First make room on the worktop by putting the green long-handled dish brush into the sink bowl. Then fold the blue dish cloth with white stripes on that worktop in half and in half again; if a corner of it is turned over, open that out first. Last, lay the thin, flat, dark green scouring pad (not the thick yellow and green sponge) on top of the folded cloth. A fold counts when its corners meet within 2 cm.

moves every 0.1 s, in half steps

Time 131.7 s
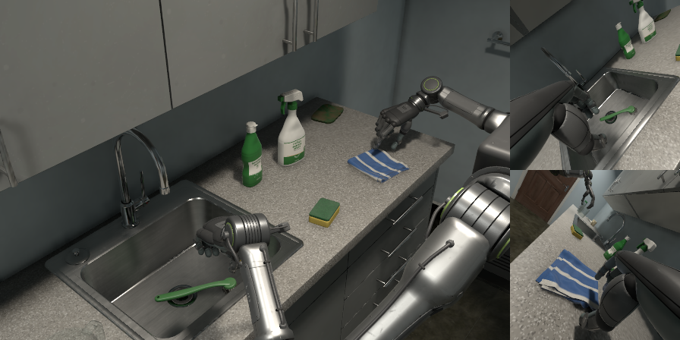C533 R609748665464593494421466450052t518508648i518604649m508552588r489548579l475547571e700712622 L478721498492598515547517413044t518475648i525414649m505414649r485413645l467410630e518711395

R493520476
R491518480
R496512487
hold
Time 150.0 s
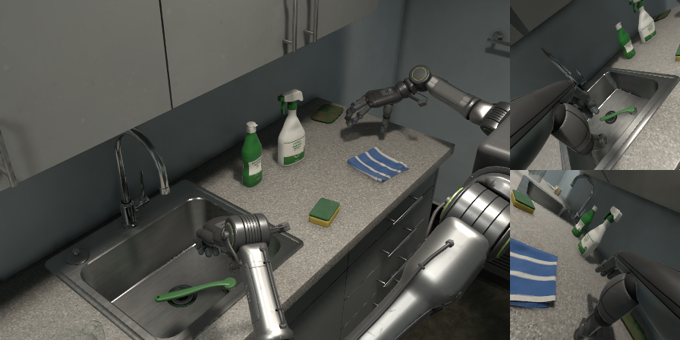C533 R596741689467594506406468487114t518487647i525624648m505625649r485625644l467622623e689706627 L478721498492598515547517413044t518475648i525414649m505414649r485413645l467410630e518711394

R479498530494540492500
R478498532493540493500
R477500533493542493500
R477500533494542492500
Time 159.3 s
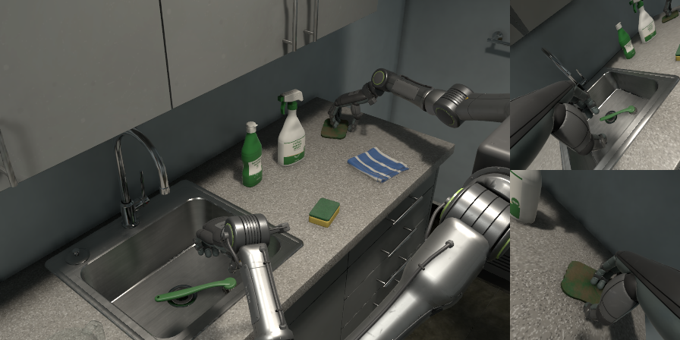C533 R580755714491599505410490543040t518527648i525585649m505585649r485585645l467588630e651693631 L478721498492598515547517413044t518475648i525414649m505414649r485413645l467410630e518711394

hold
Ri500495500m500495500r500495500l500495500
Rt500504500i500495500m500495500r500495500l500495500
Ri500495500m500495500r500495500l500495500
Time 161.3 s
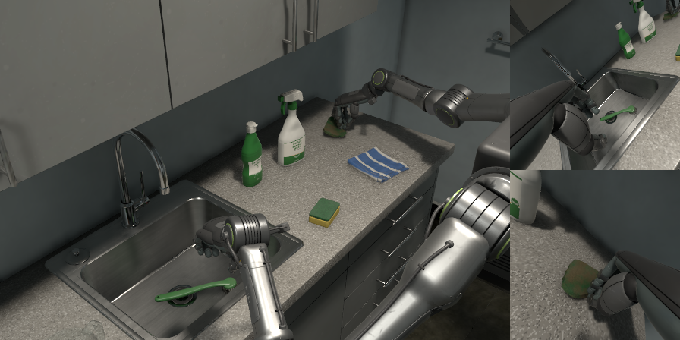C533 R580755714491599505410489543000t517546647i525561650m505565649r485558645l467560630e651693631 L478721498492598515547517413044t518475648i525414649m505414649r485413645l467410630e518711394

hold
hold
hold
R507488493
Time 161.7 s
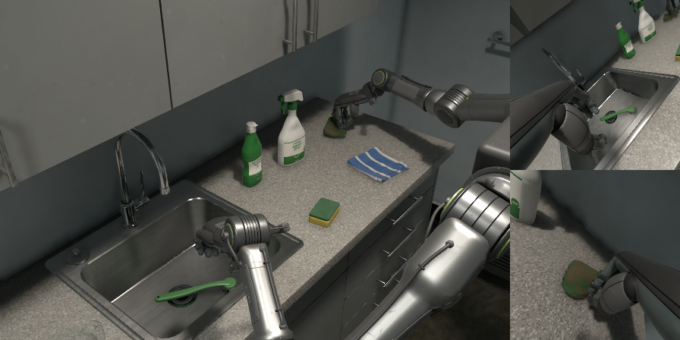C533 R580755714491599505410489543000t517547647i525561650m505565650r485558645l467560630e651693631 L478721498492598515547517413044t518475648i525414649m505414649r485413645l467410630e518711394

R510466490
R511444488t504524490
R513428487t504524490
R515422481m500491496
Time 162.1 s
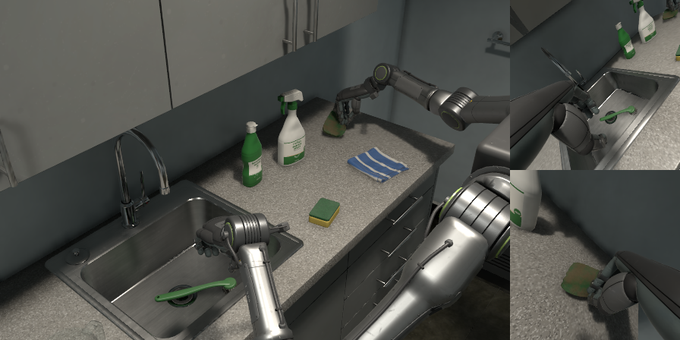C533 R581747713491599505410490543000t517547647i525561650m505564650r485558645l467560630e657696631 L478721498492599515547517413044t518475648i525414649m505414649r485413645l467410630e518711394

R516426471
R519438457499508501500
R522450446499514501500t504524490
R524466429499520501500i498482492
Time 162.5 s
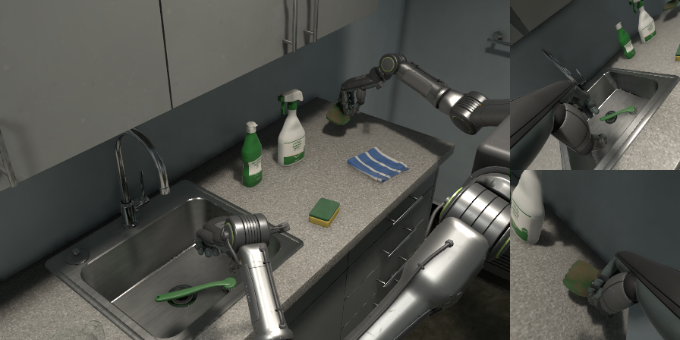C533 R583736708491599506411489545000t517548647i525561650m504564650r485558645l467560630e666700630 L478721498492598515547517413044t518475648i525414649m505414649r485413645l467410630e518711394

R527478417499524501500
R528488408499528501500
R531494396499530499500i504481493
R533496385499532499500
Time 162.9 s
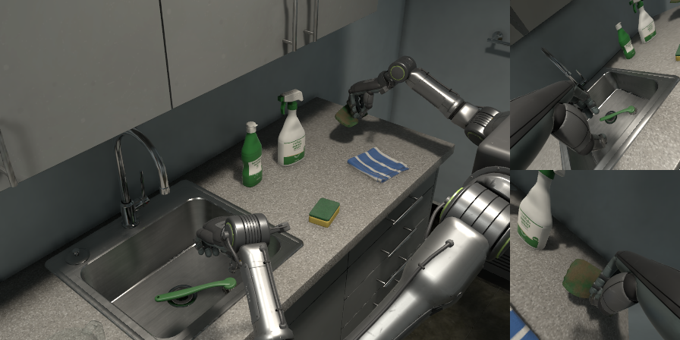C533 R588733691491599507421489560000t515549646i521562650m504563650r485558645l467560630e678711624 L478721498492598515547517413044t518475648i525414649m505414649r485413645l467410630e518711394

R535496375499534499500
R536498371497536500500t504520492m501492497
R537496369497538500500m501492496
R539498368497538500500
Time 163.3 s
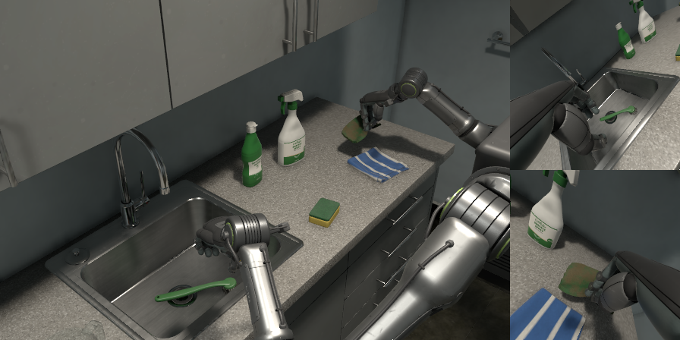C533 R594732672492599509433488574000t515555645i528554647m504562650r485558645l467560630e684723614 L478721498492598515547517413044t518475648i525414649m505414649r485413645l467410630e518711394

R536496376499536499500i495490495
R533498388499532499500t506518492
R524498412499526499500t506518492
R519500437497518497500i499489495
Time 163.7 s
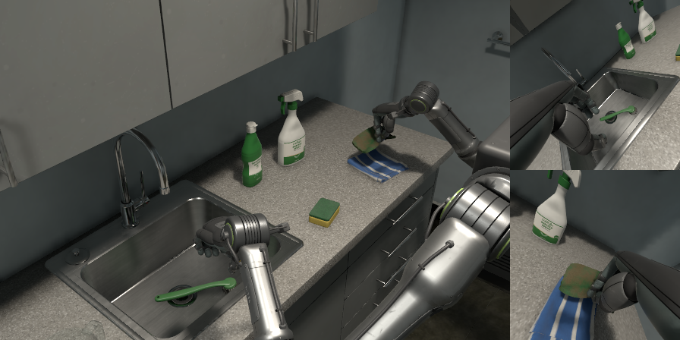C533 R600732649494599511452488587000t512555645i523554647m504563650r485558645l467560630e680735600 L478721498492598515547517413044t518475648i525414649m505414649r485413645l467410630e518711395

R512500464497510497500
R507500484
hold
hold
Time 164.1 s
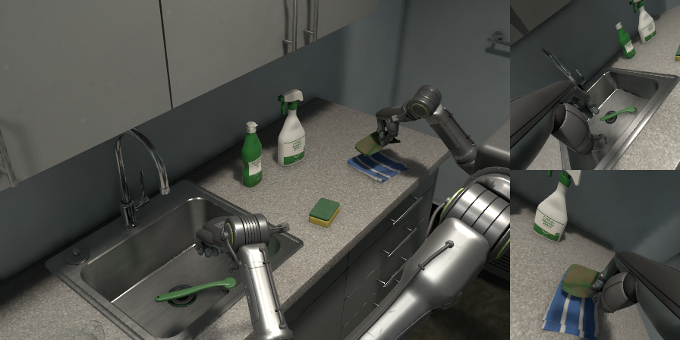C533 R602732645495599510456489589000t510554645i522554647m503564650r485558645l467560630e678737597 L478722498492598515547517413044t518475648i525414649m505414649r485413645l467410630e518711395

hold
hold
hold
R501498501
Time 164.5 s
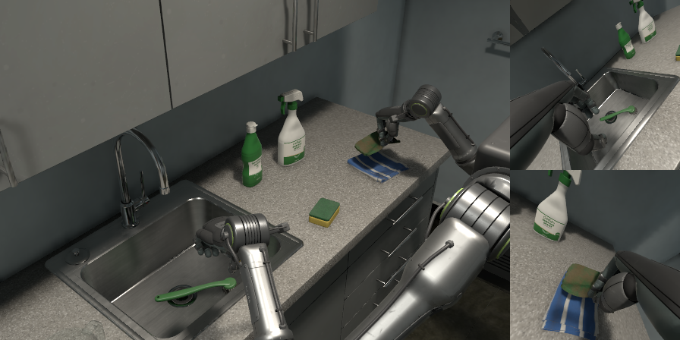C533 R602732645496599510456489589000t510554645i521554647m503564650r485558645l467560630e677737597 L478721498492598515547517413044t518475648i525414649m505414649r485413645l467410630e518711395

hold
hold
hold
hold
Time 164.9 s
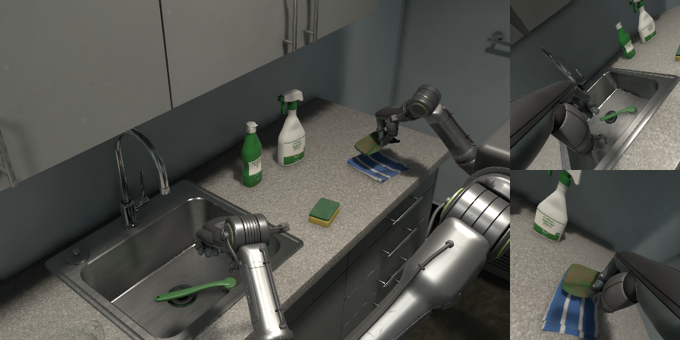C533 R602732645496599510456489589000t510554645i521554647m503564650r485558645l467560630e677737597 L478722498492598515547517413044t518475648i525414649m505414649r485413645l467410630e518711395

hold
hold
hold
hold
hold
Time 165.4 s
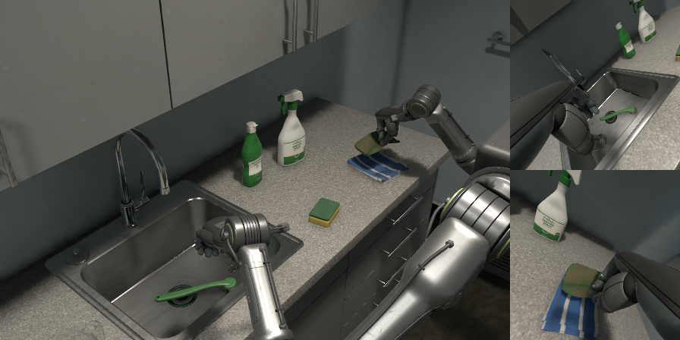C533 R602732645496599510456489589000t510554645i521554647m503564650r485558645l467560630e677737597 L478722498492598515547517413044t518475648i525414649m505414649r485413645l467410630e518711395

hold
hold
hold
hold
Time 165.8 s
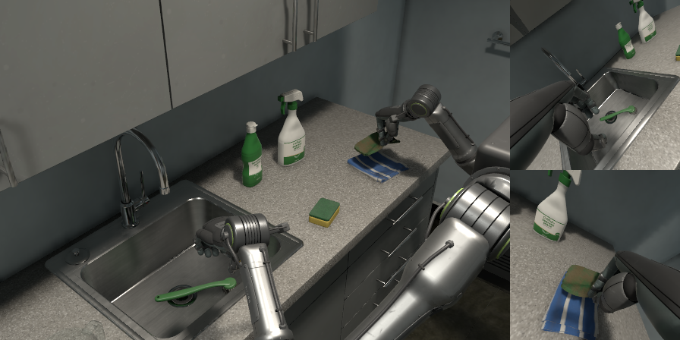C533 R602732645496599510456489589000t510554645i521554647m503564650r485558645l467560630e677737597 L478722498492598515547517413044t518475648i525414649m505414649r485413645l467410630e518711395

hold
hold
hold
hold
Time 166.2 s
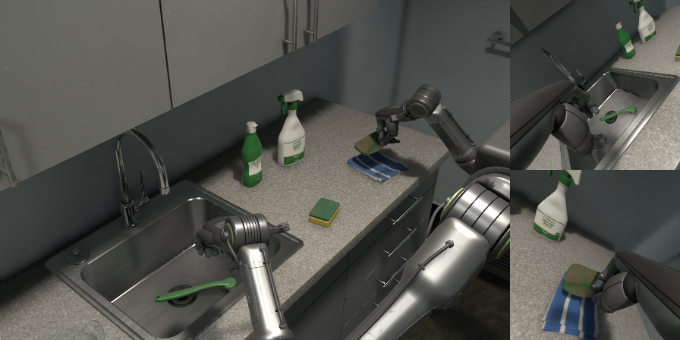C533 R602732645496599510456489589000t510554645i521554647m503564650r485558645l467560630e677737597 L478721498492598515547517413044t518475648i525414649m505414649r485413645l467410630e518711395

hold
hold
hold
hold
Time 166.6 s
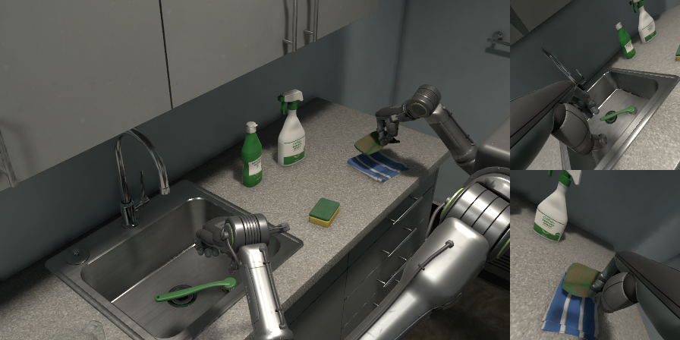C533 R602732645496599510456489589000t510554645i521554647m503564650r485558645l467560630e677737597 L478722498492598515547517413044t518475648i525414649m505414649r485413645l467410630e518711395

hold
hold
hold
hold
hold
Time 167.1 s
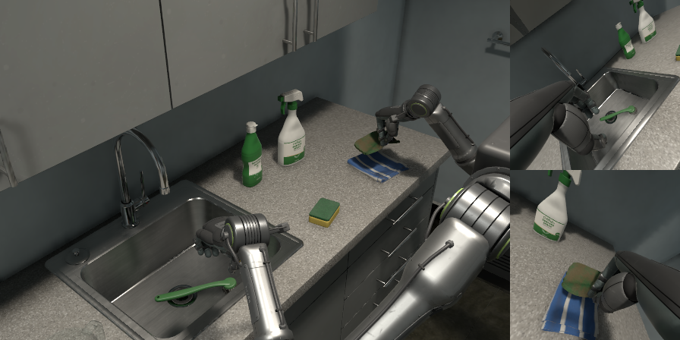C533 R602732645496599510456489589000t510554645i521554647m503564650r485558645l467560630e677737597 L478722498492598515547517413044t518475648i525414649m505414649r485413645l467410630e518711395

hold
hold
hold
hold
